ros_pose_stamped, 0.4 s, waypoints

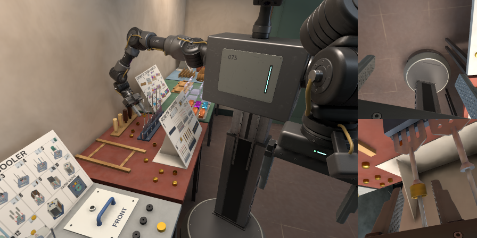R 83 -587 168, 0 75 -66, -100 0 0, 39. L 581 252 465, 0 0 -100, 0 -100 0, 110. Camera 917 219 747, -74 -48 -47, -56 83 3
right_pose: {position: {x: 0.0826, y: -0.5869, z: 0.1683}, orientation: {x: -0.644, y: 0.645, z: 0.291, w: 0.291}}
right_gripper: {position: 0.0388}
left_pose: {position: {x: 0.5810, y: 0.2516, z: 0.4651}, orientation: {x: -1.000, y: 0.000, z: 0.000, w: 0.000}}
left_gripper: {position: 0.1100}

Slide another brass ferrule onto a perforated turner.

right_pose: {position: {x: 0.1392, y: -0.5880, z: 0.1835}, orientation: {x: -0.724, y: 0.585, z: 0.274, w: 0.241}}
left_pose: {position: {x: 0.5811, y: 0.2517, z: 0.4650}, orientation: {x: -1.000, y: 0.000, z: 0.000, w: 0.000}}
